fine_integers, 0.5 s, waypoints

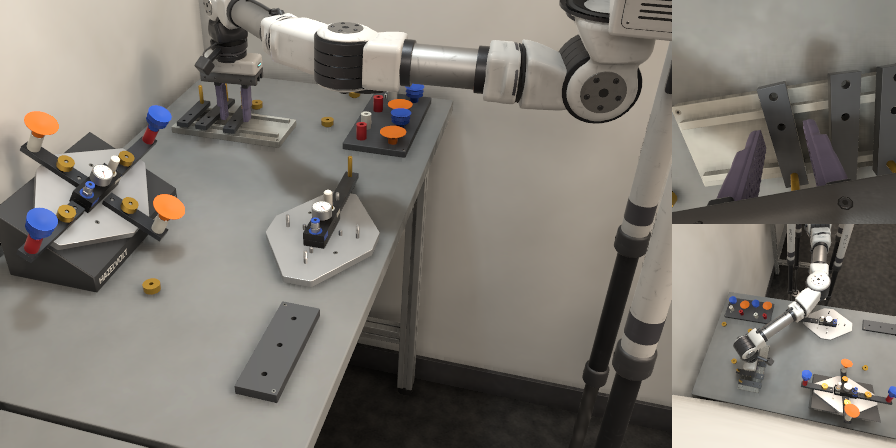R 889 -176 903, 0 0 -100, 100 7 0, 36. Base. Camera 289 1085 1573, 25 -79 -56, -96 -29 -1
88916,-17614,90260,-21426,-22957,57,3607,0,0,0

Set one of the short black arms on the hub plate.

88918,-17607,89529,-21435,-22973,51,7,-1,0,1
